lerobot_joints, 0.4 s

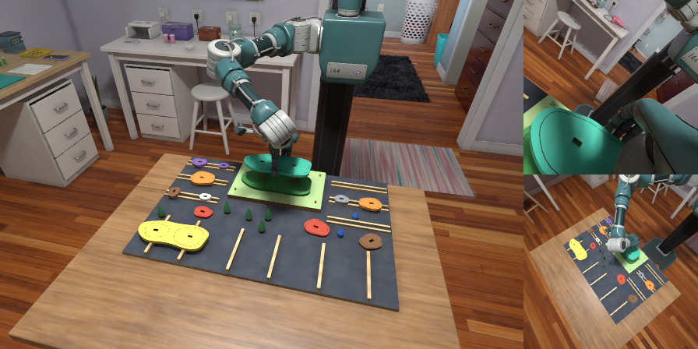R joints 90 35 -104 80 124 -109 -135, 456 -158 98, -15 1 -99, -99 -3 15, 80, tips 17 -23 117, 22 73 127, 3 71 127, -14 72 123, -29 111 97. Torso joints 610. Camera 1282 -30 667, -78 -17 -60, -21 98 0
{"j1.pos": 89.6, "j2.pos": 34.9, "j3.pos": -103.7, "j4.pos": 80.0, "j5.pos": 123.5, "j6.pos": -109.3, "j7.pos": -135.2, "grip.pos": 84, "thumb_x.pos": 16.5, "thumb_y.pos": -23.3, "thumb_z.pos": 117.3, "index_x.pos": 21.9, "index_y.pos": 72.8, "index_z.pos": 126.7, "middle_x.pos": 3.1, "middle_y.pos": 71.4, "middle_z.pos": 127.5, "ring_x.pos": -13.6, "ring_y.pos": 72.2, "ring_z.pos": 122.5, "little_x.pos": -28.5, "little_y.pos": 110.9, "little_z.pos": 97.5, "t1.pos": 610.1}

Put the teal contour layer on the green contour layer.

{"j1.pos": 91.0, "j2.pos": 34.1, "j3.pos": -107.8, "j4.pos": 79.4, "j5.pos": 124.8, "j6.pos": -106.8, "j7.pos": -137.1, "grip.pos": 68, "thumb_x.pos": 13.9, "thumb_y.pos": -18.6, "thumb_z.pos": 119.0, "index_x.pos": 21.7, "index_y.pos": 69.1, "index_z.pos": 126.1, "middle_x.pos": 3.5, "middle_y.pos": 63.7, "middle_z.pos": 125.5, "ring_x.pos": -13.2, "ring_y.pos": 69.1, "ring_z.pos": 121.9, "little_x.pos": -28.4, "little_y.pos": 110.9, "little_z.pos": 97.5, "t1.pos": 611.0}
